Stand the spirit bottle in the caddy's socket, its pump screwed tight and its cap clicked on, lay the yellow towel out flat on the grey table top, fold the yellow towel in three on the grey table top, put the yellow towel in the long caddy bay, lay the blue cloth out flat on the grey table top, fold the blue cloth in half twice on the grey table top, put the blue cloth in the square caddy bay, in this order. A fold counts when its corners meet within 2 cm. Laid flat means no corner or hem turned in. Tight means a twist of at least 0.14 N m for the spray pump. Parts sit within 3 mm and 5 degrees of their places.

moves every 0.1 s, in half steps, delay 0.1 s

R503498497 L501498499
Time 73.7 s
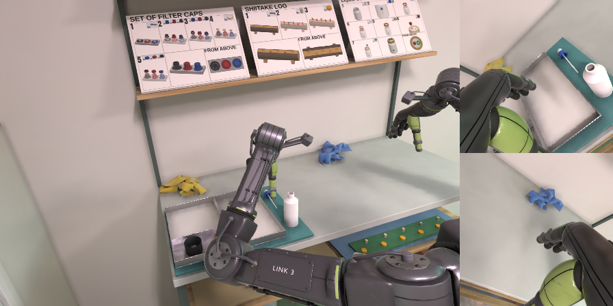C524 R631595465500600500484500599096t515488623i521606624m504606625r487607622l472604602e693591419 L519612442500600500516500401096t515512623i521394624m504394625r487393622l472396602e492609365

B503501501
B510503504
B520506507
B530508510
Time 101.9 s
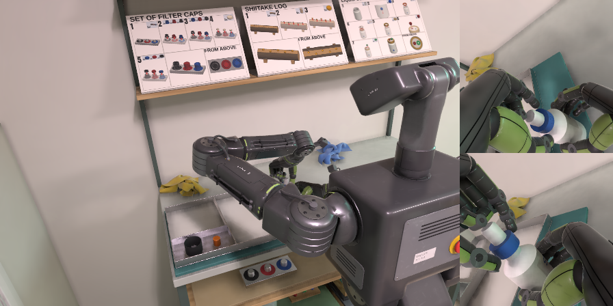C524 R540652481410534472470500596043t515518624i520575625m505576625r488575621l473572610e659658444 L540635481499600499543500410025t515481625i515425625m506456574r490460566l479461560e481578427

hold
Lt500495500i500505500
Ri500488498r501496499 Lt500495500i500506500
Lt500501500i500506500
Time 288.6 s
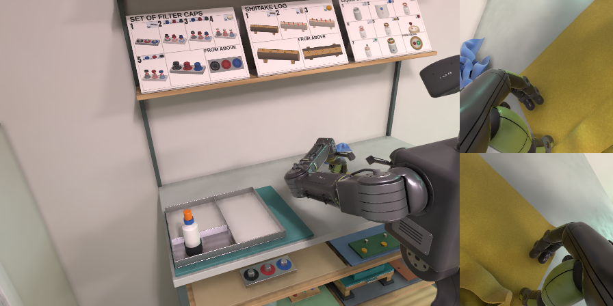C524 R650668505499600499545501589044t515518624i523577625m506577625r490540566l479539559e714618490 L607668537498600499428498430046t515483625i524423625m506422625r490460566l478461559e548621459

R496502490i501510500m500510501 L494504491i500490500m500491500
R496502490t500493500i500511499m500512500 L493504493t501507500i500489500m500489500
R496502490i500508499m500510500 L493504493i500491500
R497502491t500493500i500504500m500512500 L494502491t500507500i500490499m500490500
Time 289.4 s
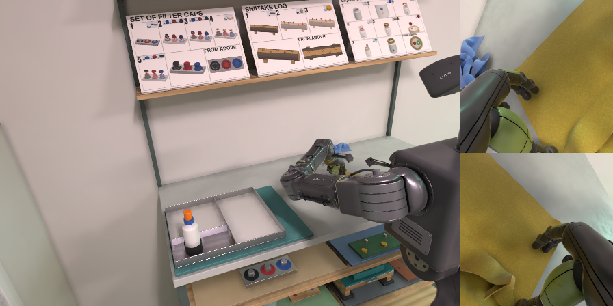C524 R648668502499600499545501589074t515504625i524591625m506596624r490540566l479539559e712620490 L605668534498600500428499430077t515496625i524404625m506405624r490460566l478461559e545622457

Rt501511500i499495500m500493501r500501498l500500498 Lt500489500i500508501m500507501r500500498l500500498
Rt501518499i499492500m500489500r500500497 Lt501481499i499510501m500511500r500500497
Rt501517499i499491500m500488500r500500497l500500497 Lt501482498i499510500m500513499r500500497l501500497
Ri500492500m500489500r500500497 Lt501489498i500509499m500510499r500500497
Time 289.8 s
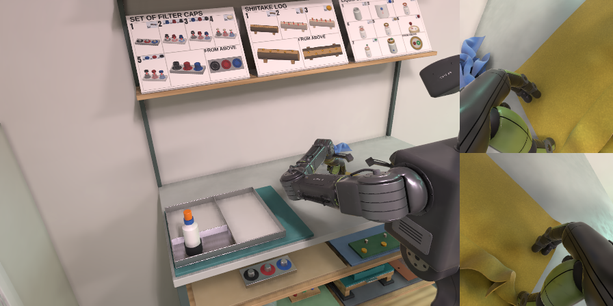C524 R648668502499600499545501589055t516517624i523585626m506589625r490540564l479539557e712620490 L605668535499600500428499430054t516482624i523413626m506412625r490460564l478461558e545622457

Rt500504499i500493499m500492500r500500497l501501498 Lt499511501i500503500m500502501r500500499l501500500
Ri500494500m500493500r500500497l501501498 Lt499521501i500493500m500492501r500500502l500500502
Rt499499500i500496500r500500497l500501498 Li500491500r500499503
Rr500501498l500500498 Li500491500m500492501r500500502l500500502
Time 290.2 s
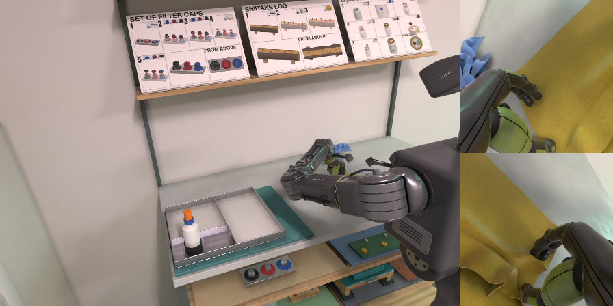C524 R648668502499600499545501589039t516524623i523578625m506580625r490540560l479540555e712620490 L605668534499600500428499430062t515490625i524414626m506415625r490460564l479461558e545622457

Rt499485501i501507500m500505501r500500504l500499503 Lt500503500m500495500r500500502
Rt500480501i501516500m500513501 Lm500495500l500500501
Ri501518499m500515500 Li500501499
Ri500514499m500513500r500500502l500500502 Lm500497501
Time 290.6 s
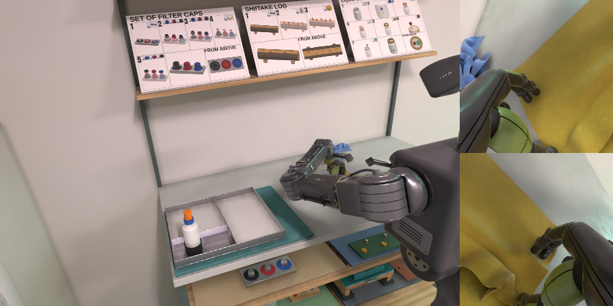C524 R648668502499600499545501589062t515509625i524587626m506585625r490540563l479539557e712620490 L604668534498600500428499430073t515496624i524407626m506410625r490460566l479461559e545622457

Ri500503500m500509500r500500502l500500502 Li500502500
Ri500496501r500500502 Li500502500
Rl500500501
Ri500496500m500502501l500500501 Li500501500m500497501
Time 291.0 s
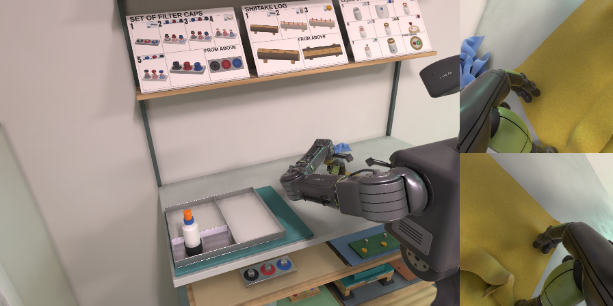C524 R648668502499600499545501589074t515504624i524593625m506594624r490540565l479539559e712620490 L604668534498600500428499430072t515496624i524410625m506410625r490460566l479461559e545622457

Rm500501501
Ri499497500m500500502
Ri500499500m500499501 Lm500498501
Rm500498501
Rm500498501
Ri500501500m500497501 Lm500498501
Rm500497501
Rm500496501
Lt500498500i500502500m500500501
R501504499m500495500 L501504499t500494500i500504500m500502500r500500499
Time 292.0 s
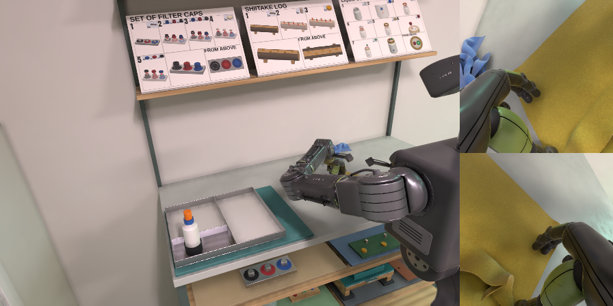C524 R648668502500600500545501589072t515504624i524590625m506592626r490540566l479539560e712620490 L605668534499600500428499430071t515496624i524410625m506410625r490460566l479461559e545622457

R501504501 L503506500t500488500i500507500m500506499r500500497l500500498
R501504501m499495500 L503506500499500499500t501481499i499511500m500510499
R501504501500500500500 Lt500503500i500499501m500501501r500500501l500500501
R499498499 L499498499500500500500t500509500
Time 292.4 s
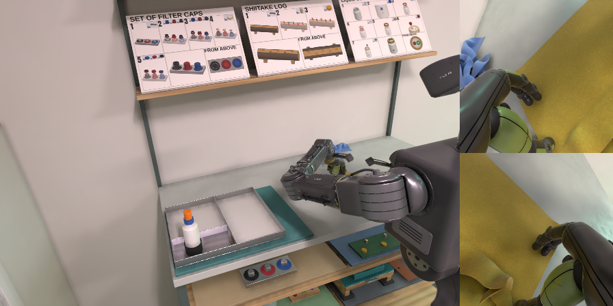C524 R648668503500600500545501589071t515504624i524590625m506589625r490540566l479539560e712619490 L605668535500600500428500430049t515482624i523418625m506418624r491460564l479461558e545622457

Rm500498501 Lt500513500i501494500m500495501
Lt500506500i500496500
Rm501500500 Lt500501500i500498499m500497500
Li500501500m500497500
Rm501501500
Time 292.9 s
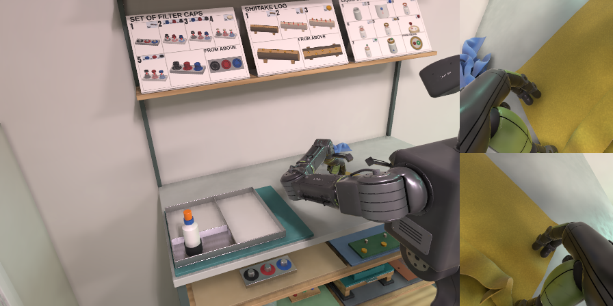C524 R648668503500600500545500589070t515504624i524590625m506587626r490540566l479539560e712619490 L605668535499600500428500430066t515494624i524412625m506414625r490460566l479461560e545622457

Lt500499500
Rm500502500 Lm500498501
hold
Rm500502500
Rm500502500
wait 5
Lm499499500
hold
hold
hold
Lm500499500
hold
hold
Rm500502500 Lm501500500
hold
Rm500501500
hold
Lm500500501
hold
hold
hold
hold
Rm500500501
hold
Rm500499500
R500500497
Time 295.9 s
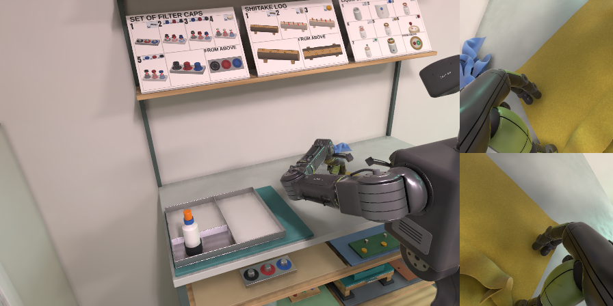C524 R648668503500600500545500589071t515504624i524590625m506590626r490540566l479539560e712619490 L605668535499600500428500430065t515493624i524414626m506413626r490460566l479461560e545622457

R500502497501500499500 L499502496500500500500
R499502496 L499504496501500499500
R499502496501500499500 L499504496501500499500
R500504497 L499504496501500499500m500501500
